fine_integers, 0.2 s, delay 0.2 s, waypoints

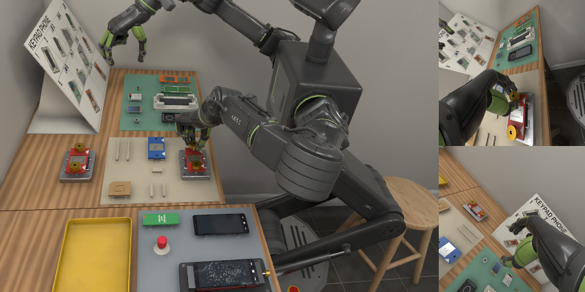R 531 -1 221, 0 0 -100, 94 35 0, 62, tips 15 8 124, 24 85 125, 7 85 125, -10 41 66, -21 39 60. L 335 128 51, 4 -2 -100, -57 82 -3, 17, tips 17 -32 124, 24 -64 125, 7 -64 124, -10 -43 56, -22 -42 50. Camera 374 932 656, -11 -79 -60, -99 4 12
53106,-66,22106,17950,25777,-5,6238,1537,798,12405,2383,8526,12531,653,8544,12495,-1003,4062,6588,-2140,3915,5953,33500,12801,5086,-9388,29660,-397,1713,1655,-3202,12372,2411,-6443,12513,662,-6387,12449,-1024,-4303,5610,-2189,-4173,5047

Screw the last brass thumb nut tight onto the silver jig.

53058,-52,22062,17949,25777,-8,6273,1549,766,12406,2378,8487,12531,650,8562,12498,-1002,4062,6597,-2113,3923,5899,33491,12604,4886,-9267,29686,-341,211,1750,-4679,11881,2262,-5779,12338,642,-5611,12124,-1037,-4326,5606,-2123,-4092,5090
